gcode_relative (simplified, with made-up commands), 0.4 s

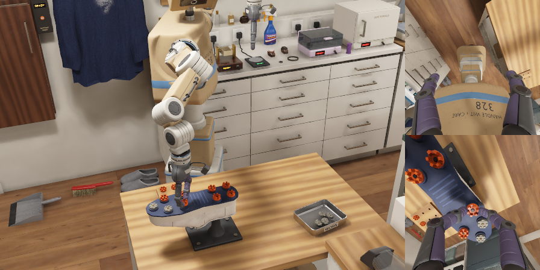R 105 -760 999, 0 0 -100, -16 -99 0, 18, tips 0 -17 146, 0 17 146. L 283 -28 1268, 0 0 -100, 0 -100 0, 126, tips 0 75 146, 0 -74 147. Base. Camera 361 -1873 1880, -14 86 -50, 99 14 -4

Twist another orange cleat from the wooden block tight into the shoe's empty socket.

T1 G91 G1 X0.2 Y1.3 Z-7.4 A0.0 B0.0 C0.0 S1.8
